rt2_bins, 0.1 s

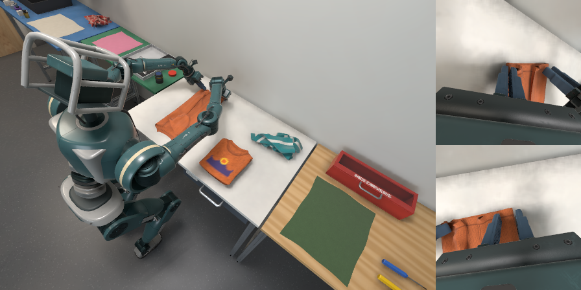R 723 -48 825, 51 13 -85, 15 -99 -6, 28. L 707 92 823, 42 -47 -78, -5 -87 49, 4. Base. Camera -128 -610 1690, 51 33 -80, 63 -77 9

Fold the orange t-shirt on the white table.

0 128 128 127 128 128 128 190 128 128 128 128 128 128 255 128 128 128
